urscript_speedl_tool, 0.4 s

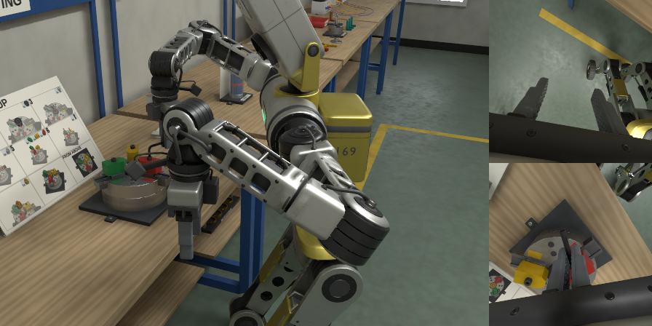R -189 564 1311, 0 100 1, 66 1 -75, 5. L -78 504 768, 0 100 0, 10 0 100, 62. Base. Camera 725, 1 43 90, 100 -2 0

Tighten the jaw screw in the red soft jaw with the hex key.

speedl(in_tool([-0.012, 0.056, 0.000, 0.00, -0.01, 1.06]), a=5) # right
rq_move(255) # right
speedl(in_tool([0.000, 0.000, 0.000, 0.00, 0.00, 0.00]), a=5) # left
rq_move(112) # left
set_base([0.000, 0.000, 0.000])
